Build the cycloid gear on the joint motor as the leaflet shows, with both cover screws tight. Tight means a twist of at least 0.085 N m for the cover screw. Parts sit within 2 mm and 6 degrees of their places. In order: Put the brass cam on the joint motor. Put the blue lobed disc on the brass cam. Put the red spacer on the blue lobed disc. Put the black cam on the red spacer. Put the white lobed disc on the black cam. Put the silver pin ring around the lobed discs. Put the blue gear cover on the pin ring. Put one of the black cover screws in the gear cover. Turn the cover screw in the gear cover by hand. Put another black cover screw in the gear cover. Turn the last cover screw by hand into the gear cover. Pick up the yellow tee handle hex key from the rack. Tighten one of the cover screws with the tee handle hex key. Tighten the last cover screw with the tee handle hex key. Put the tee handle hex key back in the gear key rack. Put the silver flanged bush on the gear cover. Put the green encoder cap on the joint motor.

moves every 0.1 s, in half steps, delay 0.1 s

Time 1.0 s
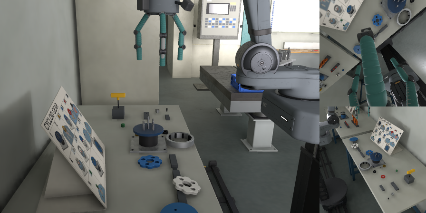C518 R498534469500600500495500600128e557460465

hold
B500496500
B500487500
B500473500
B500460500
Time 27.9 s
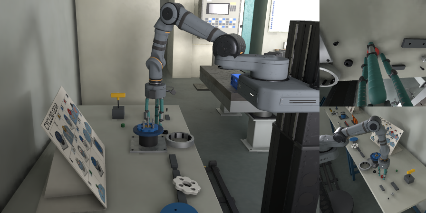C518 R494629594500600500426500567052e512500582

hold
R500502500
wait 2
R500500500500500500487
hold
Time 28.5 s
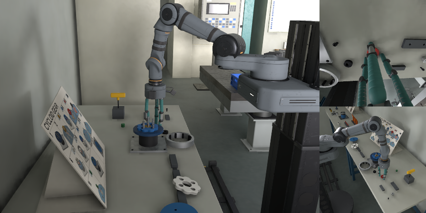C518 R494630594500600500426500567052e512501582

hold
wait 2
R500500500500500500496
hold
hold
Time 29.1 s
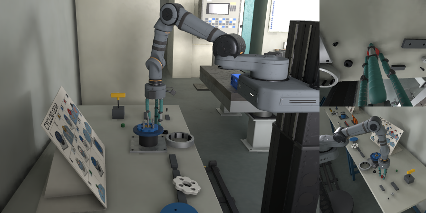C518 R494630594500600500426500567041e512501582

R500490500
R499478498
R499466494
R499456487
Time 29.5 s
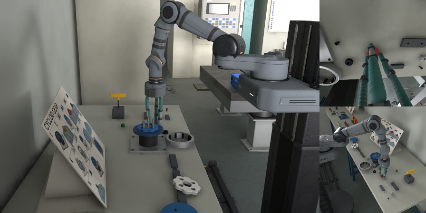C518 R494627593500600500426500567041e512499581

R495448474
R494444461
R495442452
R497440451
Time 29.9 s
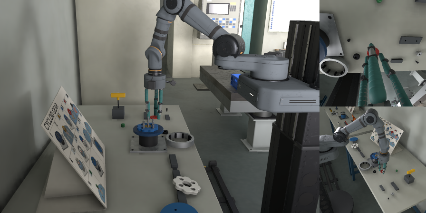C518 R493615587500600500426499567041e515490575

R496442450
R495444448
R493450442
R491456439
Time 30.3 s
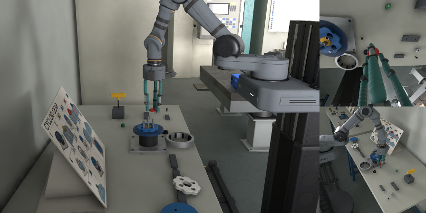C518 R492603576500600500426499567041e520479564

R492466434
R489476429
R490482424
R491484423
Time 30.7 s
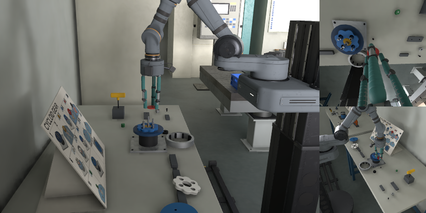C518 R490596561500600500426500567041e522474552

R490484424
R489488429
R489496433
R492504440
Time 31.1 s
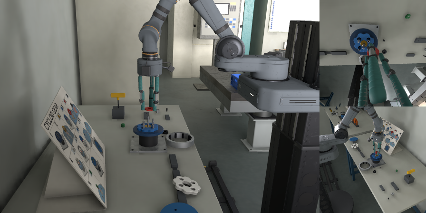C518 R488593545500600500426500567041e523472541

R496514460
R499520483
R500524496
R500526500
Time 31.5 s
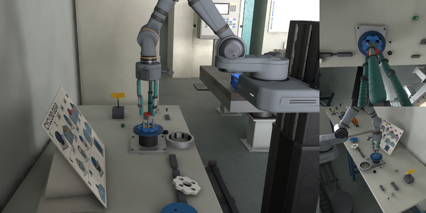C518 R487596538500600500426500567041e521473535

R500526500
R501526502
R501522502
R500516500
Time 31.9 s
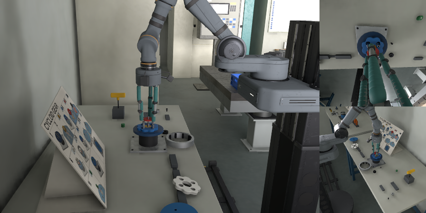C518 R487602538500600500426500567041e517476535

R500508500
hold
hold
R500500500
hold
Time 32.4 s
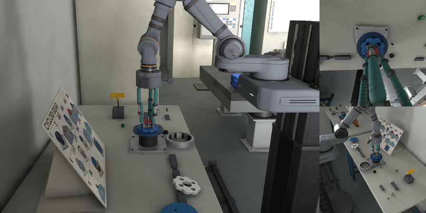C518 R487603538500600500426500567041e515478535

R500502500
R500506500
R498508501
R498506501
R500504500
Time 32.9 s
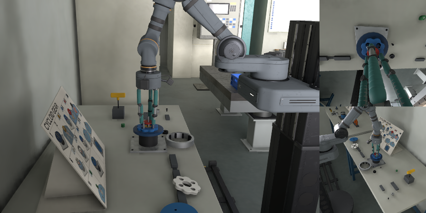C518 R487605538500600500426500567041e514478536

R503504501
hold
hold
R503502501
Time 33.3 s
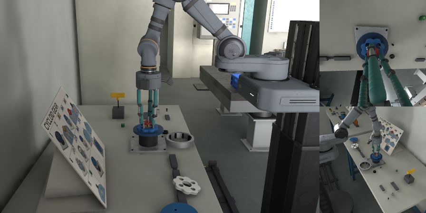C518 R487605538500600500426500567041e514479536

hold
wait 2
R500500500500500500515
R500500500500500500506
hold
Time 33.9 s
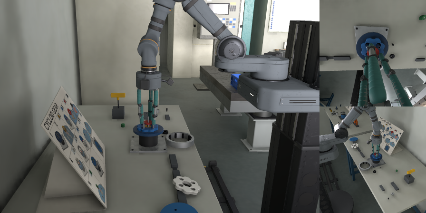C518 R487605539500600500426500567041e514478536

hold
hold
hold
R502486499
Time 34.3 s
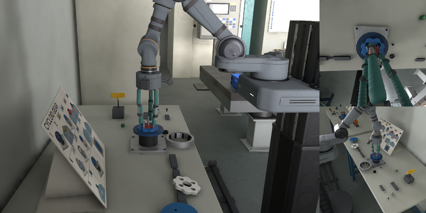C518 R487605539500600500426500567047e514478536

R502472499500500500490
R502460504500498500500
R505456513500492500500
R515464531500482500500
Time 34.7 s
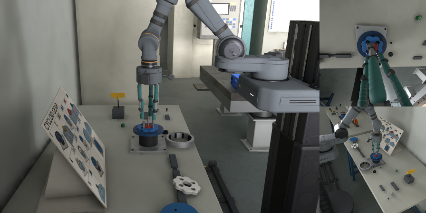C518 R488598539500600500425500566037e518475536

R526478546500472500500
R530494555499466498500
R529508559499464498500
R529516559500464500500
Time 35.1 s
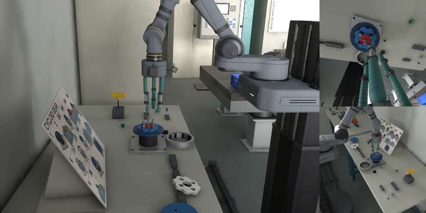C518 R493595549500600500412500548037e524471542

R531518558502464499500
R532518560502464499500
R532520560500466500500
R530526555500468500500
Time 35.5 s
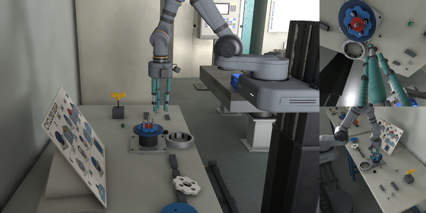C518 R500598562500600500403500523037e525472552

R526534546500470500500
R517548530500478500500
R509560516502486499500
R506566508502490499500
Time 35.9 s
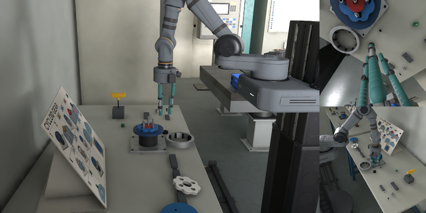C518 R505607570500600499400500504037e523476563

R506564508500490500500
R508556508501492502500
R506546504501496502500
R503540501
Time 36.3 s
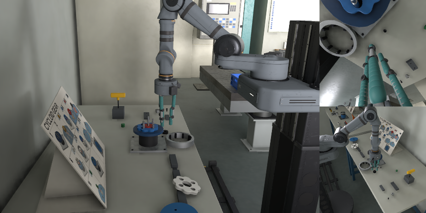C518 R506621572500600500400500498037e514487568

R500534500
R500528500
R500520500
R500510500
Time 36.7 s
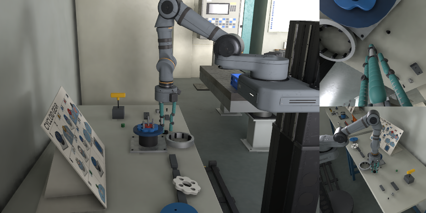C518 R506628572500600500400500497037e509494570

hold
hold
R500500500500504500500
R499502498500508500500
R499502498500510500500
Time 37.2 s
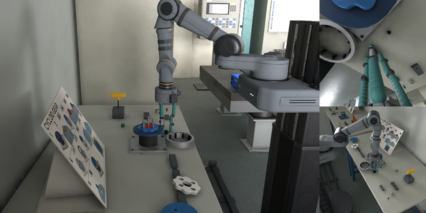C518 R506628572500600500400500499037e509495571

R499502498500510500500
hold
hold
R500500500500500500488
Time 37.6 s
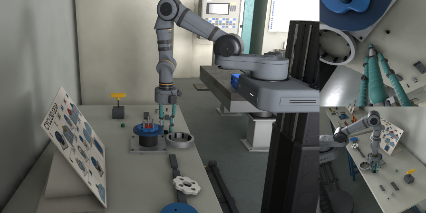C518 R506629571500600500400500505037e508496570

hold
hold
hold
hold
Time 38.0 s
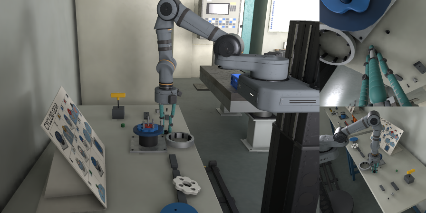C518 R506629571500600500400500505029e508496570

hold
R500500500500500500495
hold
hold
hold
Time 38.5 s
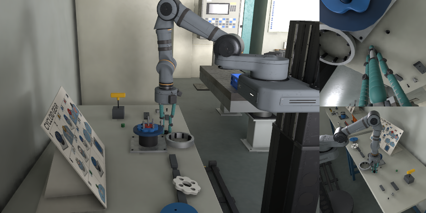C518 R506629571500600500400500505028e508496570

hold
R499486498500508500500
R499468498500518500500
R500452496500526500500
R500444496500532500500
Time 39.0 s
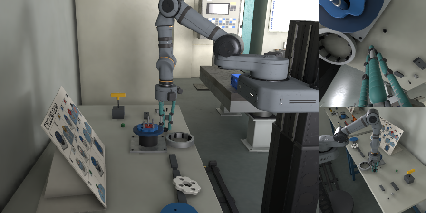C518 R506624571500600500401500514028e510493569

R496446491500536500500
R492452486499538498500
R488458481499536498500
R485462480500536500500
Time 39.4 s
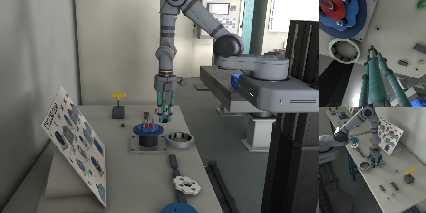C518 R505614569500600500407500536028e516482565

R487462479500536500500
R487462479500536500500
R485462480500534500500
R487462479500534500500
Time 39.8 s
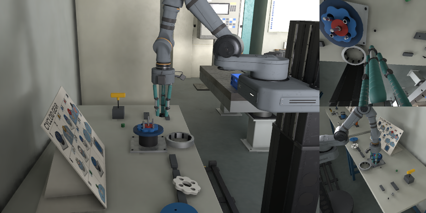C518 R502605564500600500422500562028e521476558

R487462479500536500500
R484466478500536500500
R485474474499536498500
R486482471499536498500
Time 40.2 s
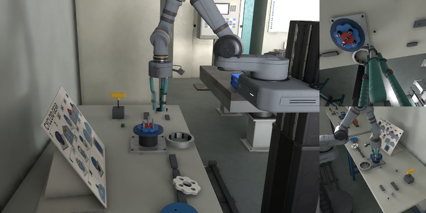C518 R499597560500600500441500581028e525472551

R485488469500536500500
R484490468501536502500
R484492468501534502500
R484494468500534500500
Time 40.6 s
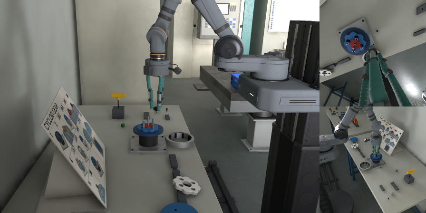C518 R495594553500600500465500594028e526470545

R487494469498536501500
R487494469498536501500
R485492469500536500500
R485492469500534500500
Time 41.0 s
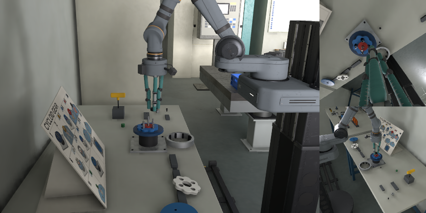C518 R492593546500600500491500600028e525470540

R485496469500532500500
R486502471500530500500
R489512479500524500500
R490522487501516502500
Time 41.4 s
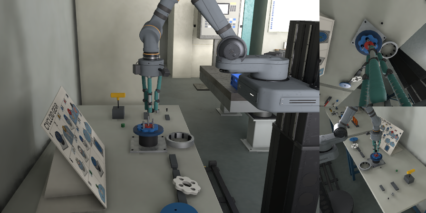C518 R489593540500600500515500599028e524471534

R497526493
R500524496500502500500
R502520499
R500518500
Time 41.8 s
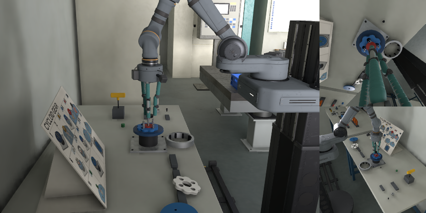C518 R489598539500600500520500598028e520474533

R500518500
R500518500
R500514500
R500510500
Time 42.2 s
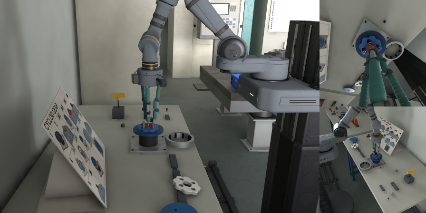C518 R489601539500600500520500598028e517476534

R499506498
hold
R500500500
hold
hold
